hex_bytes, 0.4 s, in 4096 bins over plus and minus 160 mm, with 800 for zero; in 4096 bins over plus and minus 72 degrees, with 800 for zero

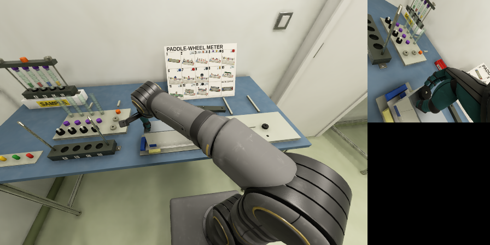R -143 391 356, 0 100 -1, -44 1 90, 37, tips 13 14 104, 20 64 105, 6 63 105. Base. Head -7 47. Camera 530, 0 73 68, 100 0 0

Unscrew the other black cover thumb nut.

80380A7F3804802D318B7800800800800800800800800800800800800800800
